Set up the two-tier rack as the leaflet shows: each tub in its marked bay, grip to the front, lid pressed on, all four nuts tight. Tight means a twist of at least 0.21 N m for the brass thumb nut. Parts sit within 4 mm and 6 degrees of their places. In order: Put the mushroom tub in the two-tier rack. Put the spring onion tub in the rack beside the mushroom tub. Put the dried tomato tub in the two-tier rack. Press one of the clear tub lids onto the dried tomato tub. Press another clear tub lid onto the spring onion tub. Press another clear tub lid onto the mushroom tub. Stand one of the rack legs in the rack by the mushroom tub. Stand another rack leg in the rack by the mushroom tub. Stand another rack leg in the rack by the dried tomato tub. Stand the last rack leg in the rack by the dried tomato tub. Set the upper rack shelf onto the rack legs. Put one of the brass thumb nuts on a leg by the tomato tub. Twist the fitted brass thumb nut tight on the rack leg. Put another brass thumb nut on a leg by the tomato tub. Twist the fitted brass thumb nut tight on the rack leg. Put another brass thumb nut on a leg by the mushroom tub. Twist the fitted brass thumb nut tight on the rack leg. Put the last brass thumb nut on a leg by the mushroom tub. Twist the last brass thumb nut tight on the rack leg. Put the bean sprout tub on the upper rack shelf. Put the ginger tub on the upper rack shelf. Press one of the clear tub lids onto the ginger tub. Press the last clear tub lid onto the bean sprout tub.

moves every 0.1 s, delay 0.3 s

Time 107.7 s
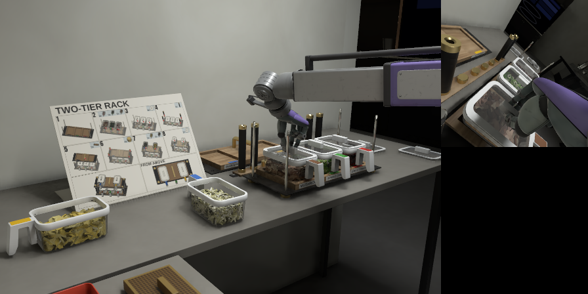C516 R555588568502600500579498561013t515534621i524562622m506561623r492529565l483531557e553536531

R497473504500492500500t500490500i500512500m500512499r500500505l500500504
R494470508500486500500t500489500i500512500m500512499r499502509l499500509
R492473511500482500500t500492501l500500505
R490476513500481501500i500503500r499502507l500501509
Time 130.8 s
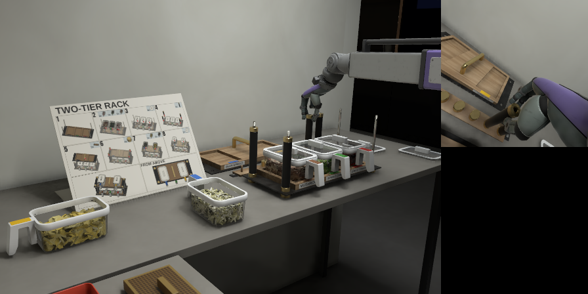C516 R583578634500600500450500587025t515527622i523569623m506566623r491531578l482532570e609527588

Rt500500499i500496500m500501500
Rt500499500i500496500
Ri500495499
Rt500504499i500499500m500497499
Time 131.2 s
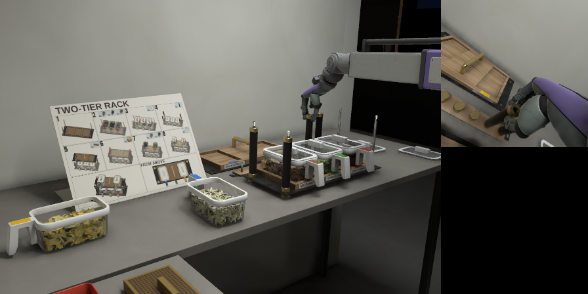C516 R583578634500600500450500587020t515529622i523564623m506565623r491531578l482532570e609527588

Rt501510498i500499500m500495499r500499497l501499498
Rt501509498m500496499r500499496l501499496
Rr500499496
Ri499496499m500495498r500499496l501499496
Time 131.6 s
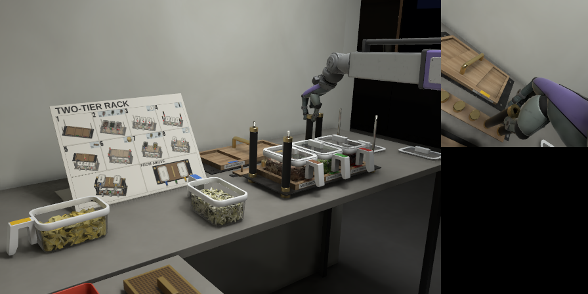C516 R583578634500600500450500587019t515529622i524563623m506564623r491531578l482532570e609527588

Rt501508497r500499496l501500496
R501493499r500499496
R501483499t501510497i500496499m500494498r500499496l501500496
R502473499r500499496l501500496
R503466499500501500500r500499496
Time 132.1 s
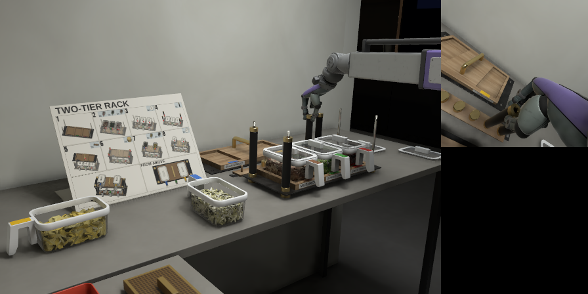C516 R583578634500600500450500587018t515531622i523563623m506564623r492529573l483531564e609526588

R504459499500502500500t500511497i499495499m500493498r500499496l501500497
R506452498500503500500t501512496i499494499r500500496l500500498
R507447498500504500500l500500498
R507446498500504500500m499492497r500500497
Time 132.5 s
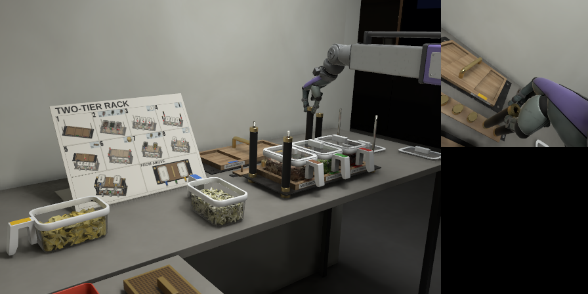C516 R584567634500600500451500587017t515531622i524563623m507564623r492528569l484531559e610515588

R508446498500504500500r500500497
R511446497500504500500
R517449496500504500500
R526455494500505500500
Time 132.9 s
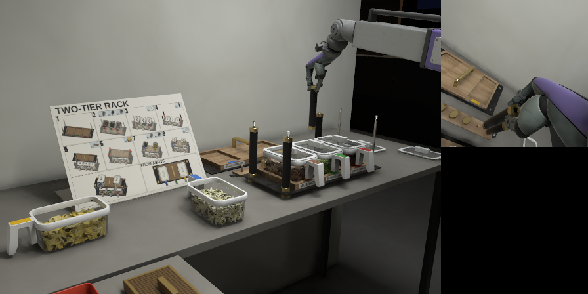C516 R586546634500600500456500590017t515531622i524562623m507564623r492528565l483531557e611497586

R535469491500505500500
R542488489500504500500
R539502490500503500500
R531508493500502500500
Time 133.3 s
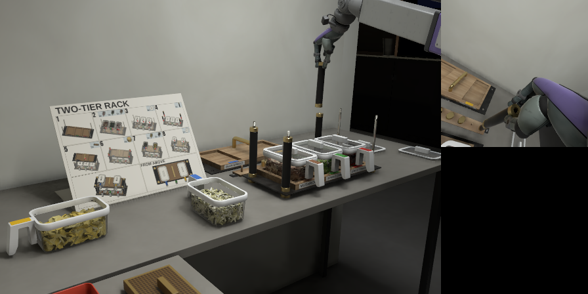C516 R594527632500600501462499592017t515531622i524561623m506563623r492528565l483531556e618482583

R519507495
R508503497500501500500
hold
hold
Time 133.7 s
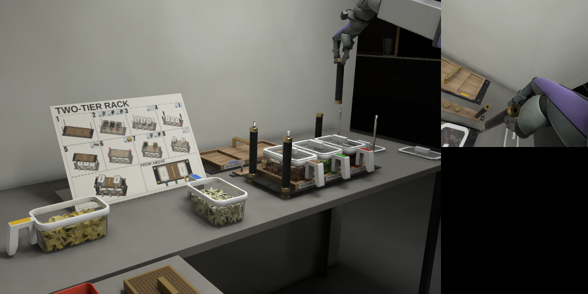C516 R608528628500600501465499594017t515531622i524561623m506563623r492528565l483531556e628484579

hold
R501502499501500499500
R501506499501500498500
R500507499
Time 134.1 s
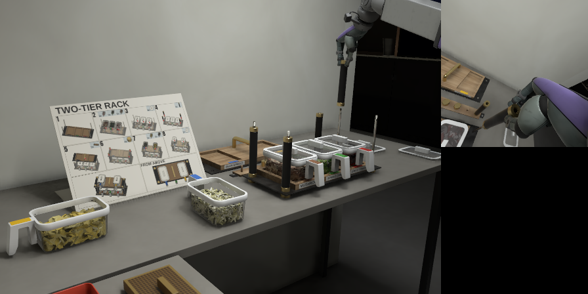C516 R609529628500600501466499594017t515531622i524561623m506563623r492528565l483531556e628484579

R500507499
R501507499
R501506499501500500500
R501503499
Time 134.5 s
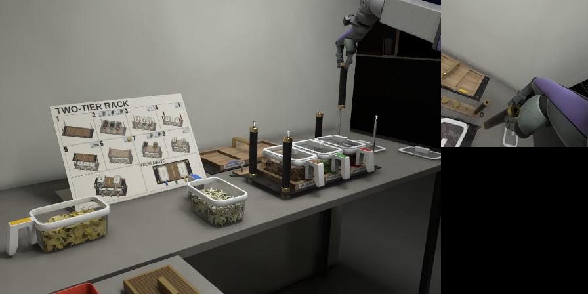C516 R609531628501600501466499594017t515531622i524561623m506563623r492528565l483531556e627487578

R501500499
hold
hold
R501510499
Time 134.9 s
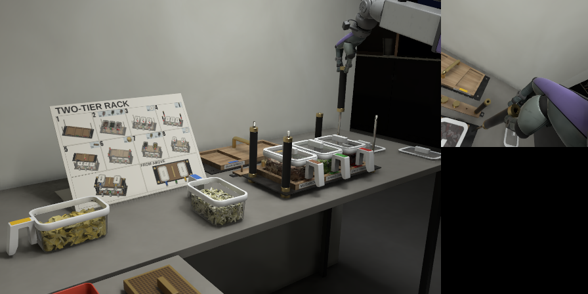C516 R609534628502600502466498594017t515531622i524561623m506563623r492528565l483531556e627489578

R501524499
R501534499
R502538499
R502540499
